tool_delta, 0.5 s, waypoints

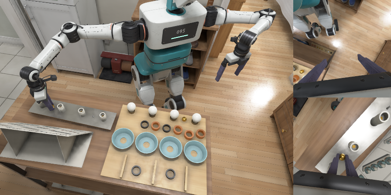R -515 886 599, 0 100 0, 36 0 -93, 23. L 498 773 760, 0 100 0, 93 0 37, 128. Base. Camera 935, 3 79 61, 100 -3 0

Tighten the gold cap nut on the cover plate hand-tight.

R500500500500500565477 L500500500 B500500500
